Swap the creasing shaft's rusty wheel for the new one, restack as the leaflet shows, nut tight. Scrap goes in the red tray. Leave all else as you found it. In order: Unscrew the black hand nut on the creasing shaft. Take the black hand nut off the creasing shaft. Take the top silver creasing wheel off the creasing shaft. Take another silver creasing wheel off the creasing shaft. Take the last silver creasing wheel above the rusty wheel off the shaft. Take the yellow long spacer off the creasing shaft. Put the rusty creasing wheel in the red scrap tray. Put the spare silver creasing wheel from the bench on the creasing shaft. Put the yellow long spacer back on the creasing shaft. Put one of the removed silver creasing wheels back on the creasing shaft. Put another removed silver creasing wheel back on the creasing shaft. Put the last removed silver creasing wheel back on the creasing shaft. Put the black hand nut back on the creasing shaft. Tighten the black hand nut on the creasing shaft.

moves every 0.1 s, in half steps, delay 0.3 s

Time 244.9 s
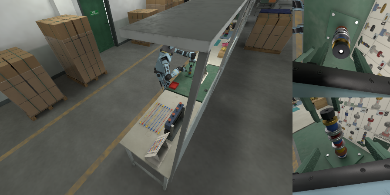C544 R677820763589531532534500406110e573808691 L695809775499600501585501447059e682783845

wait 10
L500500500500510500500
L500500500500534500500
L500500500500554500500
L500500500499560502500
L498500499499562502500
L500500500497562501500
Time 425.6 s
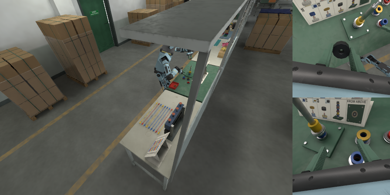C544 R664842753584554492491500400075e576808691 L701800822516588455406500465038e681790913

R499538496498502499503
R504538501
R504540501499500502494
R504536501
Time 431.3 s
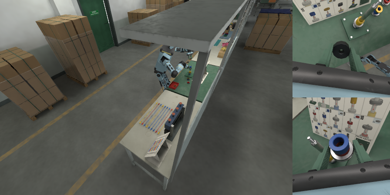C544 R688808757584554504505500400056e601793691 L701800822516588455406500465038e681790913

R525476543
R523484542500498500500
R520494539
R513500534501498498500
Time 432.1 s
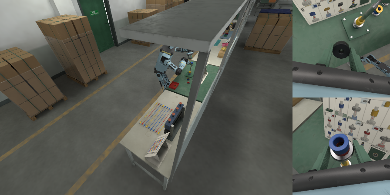C544 R697800773584554507509500400056e619791702 L701800822516588455406500465038e681790913

R499506502
hold
hold
R500500500
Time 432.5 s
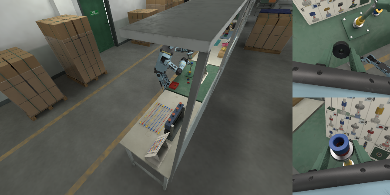C544 R697802775584554507509500400056e620793704 L701800822516588455406500465038e681790913

R500504500
R500510500
R500510500
R498510499
R497510501
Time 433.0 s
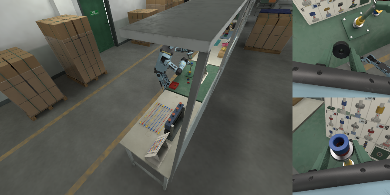C544 R697804775584554507509500400056e619793704 L701800822516588455406500465038e681790913

R497512501
R500510500
R500510500
R500510500
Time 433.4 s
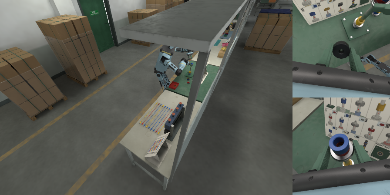C544 R697806775584554507509500400056e619794704 L701800822516588455406500465038e681790913

R497510501
R498508499
R500508500
R500510500
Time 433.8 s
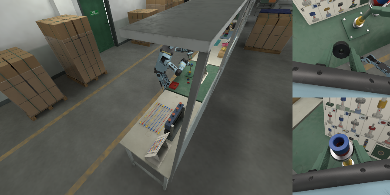C544 R697809775584554507508500400056e618796704 L701800822516588455406500465038e681790913

R499510502
R500514500
R500516500
R502498501
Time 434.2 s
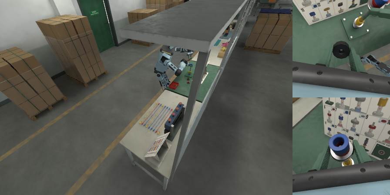C544 R697810775584554507509500400056e617797704 L701800822517588455406500465038e681790913

hold
hold
R502498501
hold
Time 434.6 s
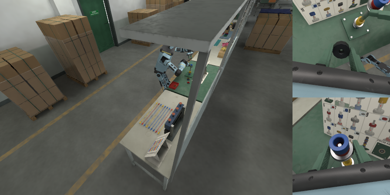C544 R697810775584554507509500400056e617797704 L701800822516588455406500465038e681790913

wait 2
R500498500
R500500500
R500504500500500500500
R500508500
R500510500
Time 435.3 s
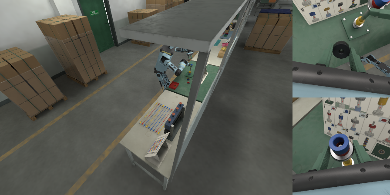C544 R697810775584554507509500400056e617797704 L701800822516588455406500465038e681790913

R500510500
R500508500
R500508500
R499508502
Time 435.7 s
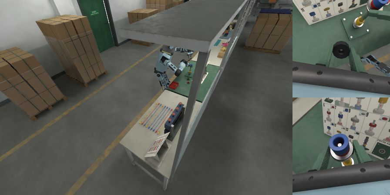C544 R697813775583555507509500400056e617798704 L701800822516588455406500465038e681790913

R499510502
R499510502
R500510500
R500508500
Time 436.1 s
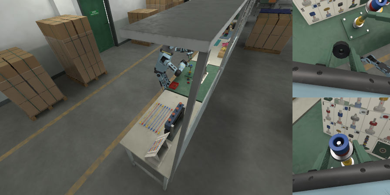C544 R697815775583555507508500400056e616799704 L701800822516588455406500465038e681790913

R500508500
R500510500
R501510498
R500510500
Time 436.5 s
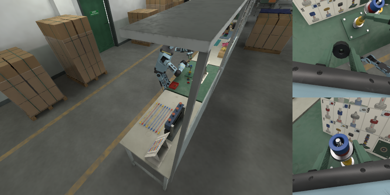C544 R697817775584554507509500400056e615800704 L701800822516588455406500465038e681790913

R500510500
R500510500
R500508500
R500510500
